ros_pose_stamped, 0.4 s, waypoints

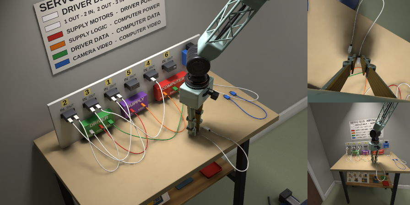R 519 -490 25, 2 -6 -100, 94 33 0, 21. Base. Camera 1314 474 1198, -41 -65 -64, -81 59 -8
pose: {position: {x: 0.5194, y: -0.4899, z: 0.0246}, orientation: {x: 0.578, y: 0.815, z: -0.020, w: 0.027}}
gripper: {position: 0.0211}
base: {forward: 0.0000, left: 0.0000, turn_left: 0.000}

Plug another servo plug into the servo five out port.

pose: {position: {x: 0.5195, y: -0.4899, z: 0.0225}, orientation: {x: 0.580, y: 0.814, z: -0.022, w: 0.030}}
gripper: {position: 0.0111}
base: {forward: 0.0000, left: -0.0002, turn_left: 0.000}
